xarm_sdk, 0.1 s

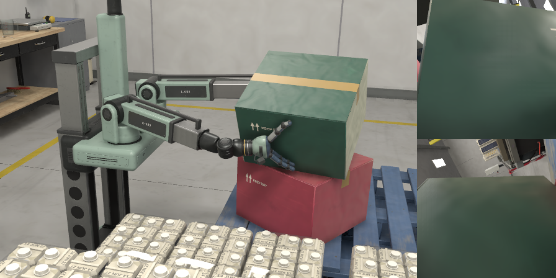R 775 -322 1000, 99 10 10, 6 35 -93, 126, tips 0 -102 126, 12 102 129, -12 102 129. L 871 31 1067, 63 -78 1, -23 -17 96, 126, tips 0 102 125, 12 -102 129, -12 -103 128. Camera 909 -1978 1627, -25 91 -35, 97 26 0
right.set_servo_cartesian([774.6, -322.1, 1000.0, -83.8, 20.2, -82.0])
right.set_gripper_position(850)
right.move_thumb(0.0, -102.3, 125.7)
right.move_index(11.5, 101.8, 128.9)
right.move_middle(-11.5, 102.0, 128.7)
left.set_servo_cartesian([871.4, 31.1, 1066.6, 89.1, -16.7, 39.0])
left.set_gripper_position(850)
left.move_thumb(0.0, 101.8, 125.5)
left.move_index(11.5, -102.3, 128.7)
left.move_middle(-11.5, -103.5, 127.6)

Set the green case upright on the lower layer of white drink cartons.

right.set_servo_cartesian([777.5, -311.0, 1009.1, -81.6, 23.1, -81.1])
right.move_thumb(0.0, -102.4, 125.6)
right.move_index(11.5, 101.3, 129.1)
right.move_middle(-11.5, 101.6, 128.3)
left.set_servo_cartesian([871.3, 15.3, 1077.7, 86.0, -16.6, 39.9])
left.move_thumb(0.0, 101.0, 125.9)
left.move_index(11.5, -102.5, 128.5)
left.move_middle(-11.5, -102.5, 128.5)
